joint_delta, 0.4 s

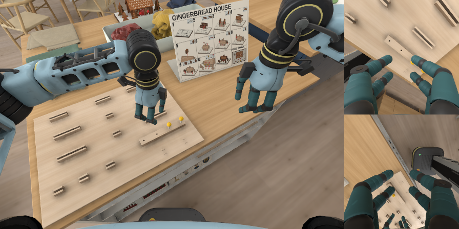R joints 89 57 -72 120 -82 105 64, 398 -202 247, 0 0 -100, -100 0 0, 28, tips 19 -22 131, 19 22 131, -19 22 131, -19 -22 131. L joints 80 29 -79 106 84 -99 -126, 422 62 161, -2 1 -100, 93 -36 -2, 33, tips 18 25 131, 19 -24 131, -19 -25 131, -19 25 131. Torso joints 732. Base. Head 0 55. Camera 126 0 581, 57 0 -82, 0 -100 0

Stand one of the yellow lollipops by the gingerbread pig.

R500500501500501500500499t500500500i500501500m500499500r500500500 L460365436367429574417502t500500500i500499500m500500500r500501500 B500500500
